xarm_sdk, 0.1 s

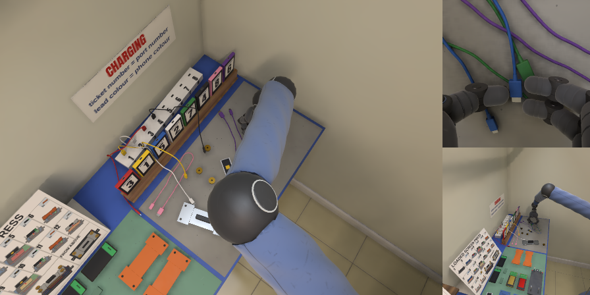R 202 -1027 832, 0 0 -100, 53 -85 0, 16, tips 0 -20 159, 15 19 160, -15 19 160. Base. Camera 427 -610 1880, -8 -35 -94, -98 19 1
arm.set_servo_cartesian([202.0, -1026.6, 832.3, -179.9, 0.1, 31.8])
arm.set_gripper_position(92)
arm.move_thumb(0.0, -20.2, 158.7)
arm.move_index(15.2, 18.7, 159.8)
arm.move_middle(-15.2, 18.8, 159.8)
base.move(0.0, 0.0, 0.0)

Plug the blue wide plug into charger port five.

arm.set_servo_cartesian([201.6, -1026.5, 832.2, -179.9, 0.1, 31.8])
arm.set_gripper_position(82)
arm.move_thumb(0.0, -17.7, 158.7)
arm.move_index(15.2, 16.6, 160.3)
arm.move_middle(-15.2, 16.4, 159.7)
